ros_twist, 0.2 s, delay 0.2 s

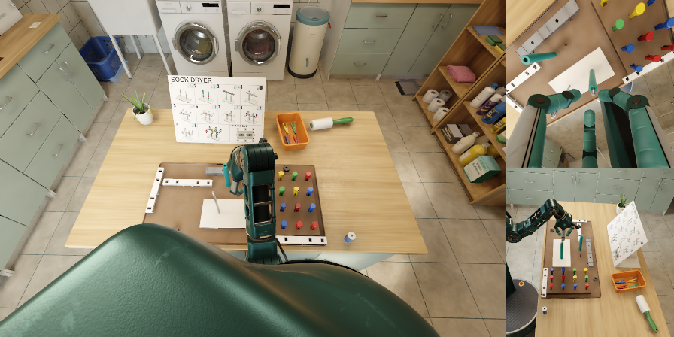R 324 310 1089, -1 1 -100, -36 -93 -1, 33, tips 0 -25 152, 21 12 152, -22 12 152. Base. Head 43 57. Camera 81 48 1724, 40 38 -83, 69 -73 0

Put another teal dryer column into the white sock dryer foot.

twist: {linear: {x: 0.052, y: 0.245, z: -0.064}, angular: {x: 0.01, y: -0.03, z: 0.20}}
gripper: {position: 0.033}
thumb: {thumb_x: 0.000, thumb_y: 0.000, thumb_z: 0.000}
index: {index_x: 0.000, index_y: 0.000, index_z: 0.000}
middle: {middle_x: 0.000, middle_y: 0.000, middle_z: 0.000}
cmd_vel: {linear: {x: 0.000, y: 0.000}, angular: {z: 0.00}}
head: {pan: 0.00, tilt: 0.00}
